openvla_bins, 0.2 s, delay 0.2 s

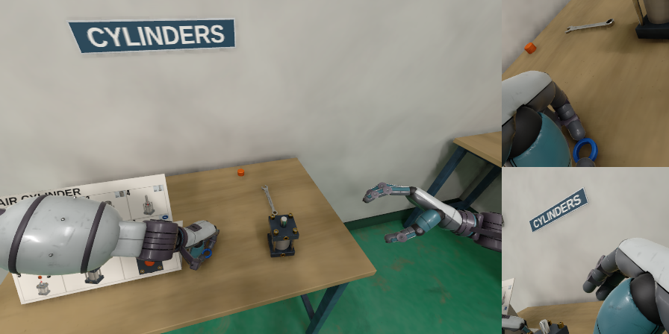R 347 133 572, -90 39 20, -30 -88 36, 88, tips 21 4 153, 30 112 155, 6 112 154. L -146 282 704, 1 79 61, -41 56 -72, 13, tips 24 -33 133, 26 -80 135, 8 -54 92. Base. Camera 1506, 0 -79 -61

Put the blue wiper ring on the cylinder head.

128 128 128 128 128 128 189 128 128 128 128 128 128 128 128 128 128 128 128 128 128 128 0 128 127 129 128 129 128 128 128 126 128 128 128
